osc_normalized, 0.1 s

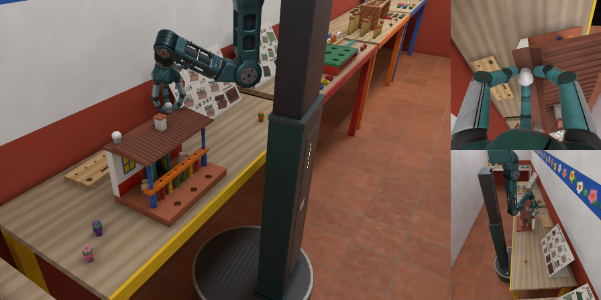R 307 93 238, 0 0 -100, -70 72 -1, 33, tips 0 -25 153, 21 12 153, -21 12 153. Base. Camera -396 1035 774, 39 -76 -53, -89 -46 0

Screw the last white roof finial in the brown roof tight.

[0.002, 0.000, -0.002, -0.001, 0.001, 0.240, 0.56, 0.000, 0.000, 0.000, 0.000, 0.000, 0.000, 0.000, 0.000, 0.000, 0.000, 0.000, 0.000]
